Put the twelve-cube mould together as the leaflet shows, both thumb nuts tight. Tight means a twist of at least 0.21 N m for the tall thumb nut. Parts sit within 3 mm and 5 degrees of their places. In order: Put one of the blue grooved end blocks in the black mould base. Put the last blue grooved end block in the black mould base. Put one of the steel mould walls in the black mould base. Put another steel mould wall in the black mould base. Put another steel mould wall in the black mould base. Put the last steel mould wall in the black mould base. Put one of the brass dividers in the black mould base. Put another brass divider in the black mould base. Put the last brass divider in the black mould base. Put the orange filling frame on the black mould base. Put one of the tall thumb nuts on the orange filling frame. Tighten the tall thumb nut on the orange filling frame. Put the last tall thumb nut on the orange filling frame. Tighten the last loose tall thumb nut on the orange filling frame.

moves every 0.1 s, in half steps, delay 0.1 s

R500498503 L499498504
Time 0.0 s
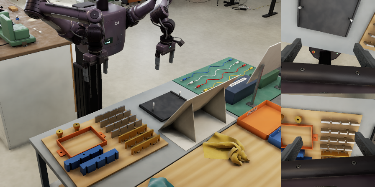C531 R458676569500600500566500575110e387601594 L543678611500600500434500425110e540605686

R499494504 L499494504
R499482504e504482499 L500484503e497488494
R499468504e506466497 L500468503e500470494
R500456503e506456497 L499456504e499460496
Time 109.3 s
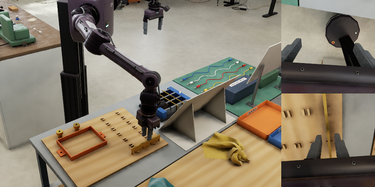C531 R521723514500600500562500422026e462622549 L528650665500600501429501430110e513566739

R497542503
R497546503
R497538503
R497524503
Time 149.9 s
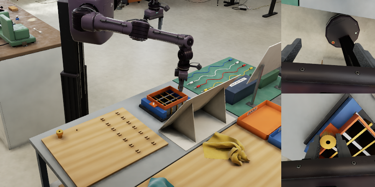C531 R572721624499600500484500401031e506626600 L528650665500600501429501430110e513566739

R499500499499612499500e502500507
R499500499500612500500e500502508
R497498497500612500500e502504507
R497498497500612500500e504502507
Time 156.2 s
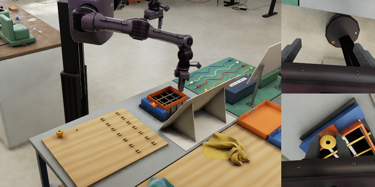C531 R572721624500600500506500400031e507625600 L528650665500600501429501430110e513566739

R497498500500612500500e500510508
R497498500500612500500e502500510
R497500500499612499500e503500508
R497498500499612499500e500500506
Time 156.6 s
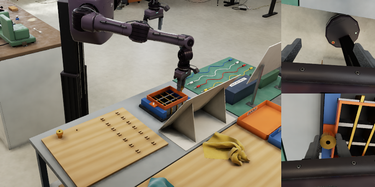C531 R572721624500600500429500430031e506627600 L528650665500600501429501430110e513566739

R497498500500610500500
R497498500500612500500e502504510
R497498500500612500500e503498511
R497498500500612500500e502502510
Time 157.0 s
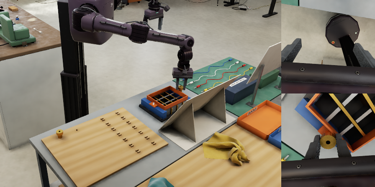C531 R572721624500600500400500508031e506628600 L528650665500600501429501430110e513566739

R497498500500610500500e500502508
R497500500500610500500e502504510
R497500500500612500500e503502511
R497500500500612500500
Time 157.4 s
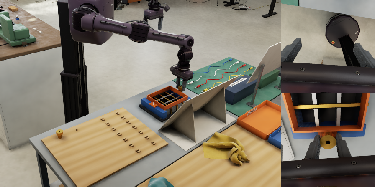C531 R572721624500600500439500580031e506627600 L528650665500600501429501430110e513566739

R497500500500612500500e500508508
R496500499500612500500
R496500499500612500500
R496500499500612500500
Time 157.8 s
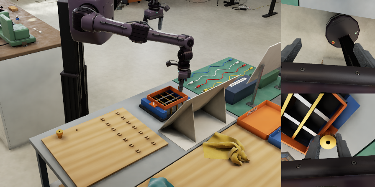C531 R572721624500600500531500595031e506630600 L528650665500600501429501430110e513566739

R496500499500606500514e500514508
R496500499500574500512
R497500497500538500500
R496500499500516500500
